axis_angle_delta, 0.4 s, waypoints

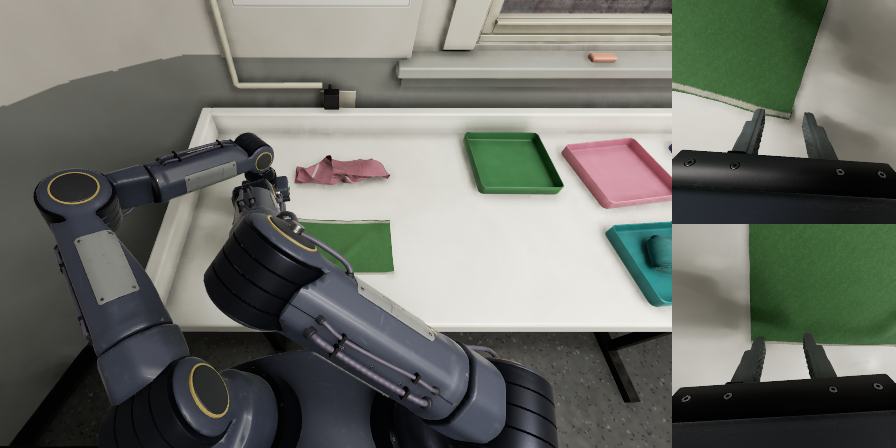R 417 146 51, 0 -4 -100, 10 -99 4, 42. L 547 170 47, 0 -4 -100, -12 99 -4, 42. Base. Head 0 56. Camera 45 2 749, 56 0 -83, 0 -100 0

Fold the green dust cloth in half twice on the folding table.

right position: -0.2 3.0 -0.8; rotation: -0.02 -0.01 -1.00 8.0
left position: 0.0 0.0 -0.5; rotation: -0.06 -0.04 -1.00 8.9; gripper: 4.5
head: -0.1 0.0
